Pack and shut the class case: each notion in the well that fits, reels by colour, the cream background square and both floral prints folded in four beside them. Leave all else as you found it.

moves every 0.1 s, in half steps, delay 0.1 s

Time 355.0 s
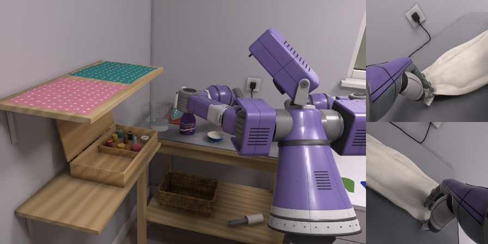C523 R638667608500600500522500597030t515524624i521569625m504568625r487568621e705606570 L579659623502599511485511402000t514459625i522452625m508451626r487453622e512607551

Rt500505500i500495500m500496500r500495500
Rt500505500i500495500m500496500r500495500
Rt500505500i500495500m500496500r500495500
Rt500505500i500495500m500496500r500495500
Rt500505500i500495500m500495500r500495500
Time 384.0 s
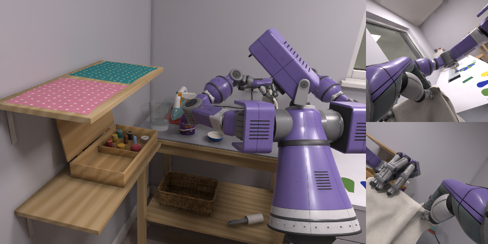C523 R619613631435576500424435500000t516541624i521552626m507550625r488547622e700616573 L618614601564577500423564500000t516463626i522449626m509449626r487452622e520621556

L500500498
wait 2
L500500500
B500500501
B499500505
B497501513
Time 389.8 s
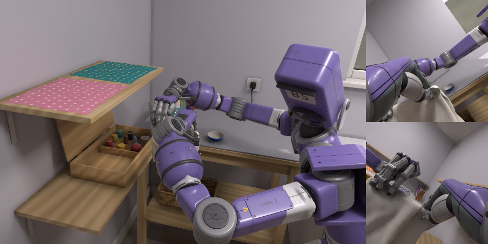C523 R487613500480576439476435428000t515541624i521551626m507550625r488547622e568616559 L515614489520577561476564427000t515462626i522449626m509449626r487452622e526621382

R496504476500498500500 L499504478500498500500
R494508458500496500500 L494508460
R492512447 L490510445502496500500
R491516437498496500500 L486512435502496500500
R490518431e476508473 L484514432502496500500e525510450
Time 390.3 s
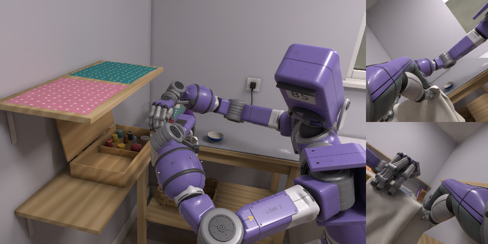C523 R485615490481576438477435427000t515541624i521551626m507550625r488547622e565617556 L514615480519576562478565427000t515462625i522449626m509449626r487452622e529623376

R487518425498496500500e473506470 L484516432e529506449
R483516426498496502500e468504464 L484516432502496500500
R479516426498496502500 L482516432
R479514428498496500500 L480516434500498500500
R479516428 L480516434500498498500
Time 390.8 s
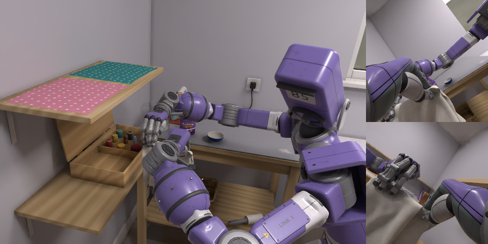C523 R481619470483575436481434428000t515541624i521551626m507550625r488547622e557619547 L509619462517575564480566428000t515462625i522449626m509449626r487452622e536625363

R478520431500498500500 L480520434502496498500
R479518442 L482518444
R483514454498498500500 L483514456e513496482
R487510470 L486510472
R491508479 L491506481
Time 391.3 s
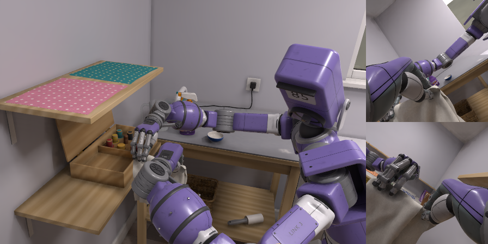C523 R476624455485574435482433428000t515541624i521551626m507550625r488547622e550621534 L504624447516574565482567428000t515462625i522449626m509449626r487452622e542627356

L496504488
hold
L498500500
L498500502500498500500
hold
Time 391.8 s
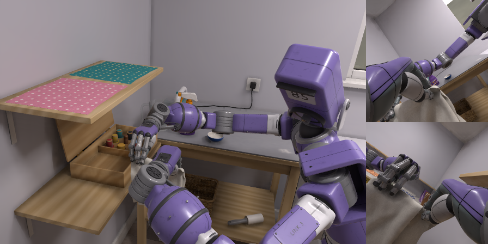C523 R475624453484574435482433428000t515541624i521551626m507550625r488547622e549622532 L503624445516574565482567428000t515462625i522449626m509449626r487452622e543627355

hold
hold
hold
hold
hold
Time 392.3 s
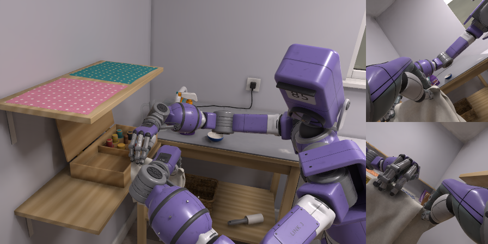C523 R475624453484574435482433428000t515541624i521551626m507550625r488547622e549622532 L503624445516574565483567428000t515462625i522449626m509449626r487452622e543627355

B505500499
B516499498
B529499497
B542498496
B552498495
